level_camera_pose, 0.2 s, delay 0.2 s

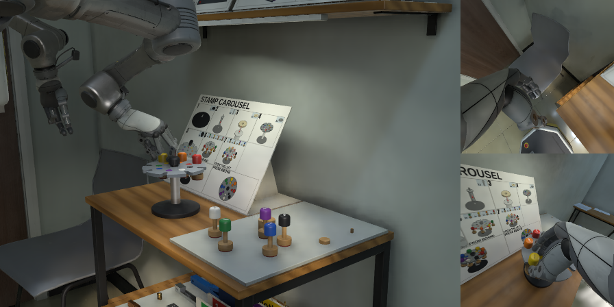R -185 299 1315, 22 92 31, 90 -8 -42, 33, tips 14 26 134, 26 76 135, 7 75 135, -11 44 69. L -469 238 1435, 37 86 -34, 37 -47 -80, 49, tips 13 -18 134, 26 -84 136, 7 -84 136, -11 -43 72. Base. Camera 1238, 0 22 98, 100 1 0
R454575579522592531590492458033t500500500i500500500m500500500r500500500 L383559609537586466537453420049t500500500i500500500m500500500r500500500 B500500500

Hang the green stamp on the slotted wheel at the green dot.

R456567573523592530589492455034i500499500r500500501 Li501500500
